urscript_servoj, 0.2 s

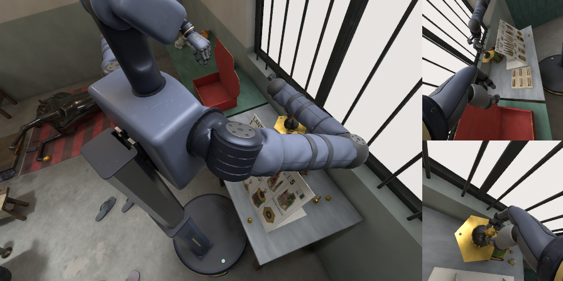R joints 61 37 -79 108 30 -100 103, 536 -174 1044, 1 0 -100, 80 -61 1, 15, tips 15 30 124, 25 60 126, 6 60 125, -10 43 56, -22 42 51. L joints 83 71 -81 97 126 -75 -68, 471 296 1187, 0 -7 -100, -1 100 -7, 7, tips 16 -31 125, 16 -62 126, 7 -44 74, -10 -40 66, -21 -39 60. Torso joints 874. Base. Camera -105 -387 1733, 37 48 -79, 67 -73 -14
servoj([1.0644, 0.6394, -1.3776, 1.8895, 0.5160, -1.7467, 1.7993]) # right
rq_move(214) # right
set_thumb([0.015, 0.030, 0.124]) # right
set_index([0.025, 0.060, 0.126]) # right
set_middle([0.006, 0.060, 0.125]) # right
set_ring([-0.010, 0.043, 0.056]) # right
set_little([-0.022, 0.042, 0.051]) # right
servoj([1.4543, 1.2367, -1.4215, 1.6904, 2.1909, -1.3108, -1.1903]) # left
rq_move(237) # left
set_thumb([0.016, -0.031, 0.125]) # left
set_index([0.016, -0.062, 0.126]) # left
set_middle([0.007, -0.044, 0.074]) # left
set_ring([-0.010, -0.040, 0.066]) # left
set_little([-0.021, -0.039, 0.060]) # left
set_torso([0.874])
set_base([0.000, 0.000, 0.0000])

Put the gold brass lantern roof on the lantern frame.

servoj([1.0303, 0.7626, -1.3531, 1.9705, 0.5403, -1.7845, 1.8751]) # right
rq_move(253) # right
set_thumb([0.018, 0.050, 0.118]) # right
set_index([0.022, 0.047, 0.121]) # right
set_middle([0.006, 0.052, 0.121]) # right
set_little([-0.021, 0.042, 0.051]) # right
servoj([1.4555, 1.2385, -1.4210, 1.6932, 2.1904, -1.3113, -1.1887]) # left
rq_move(238) # left
set_thumb([0.016, -0.030, 0.125]) # left
set_index([0.017, -0.063, 0.126]) # left
set_little([-0.021, -0.039, 0.059]) # left
set_torso([0.873])
set_base([0.000, 0.000, 0.0002])
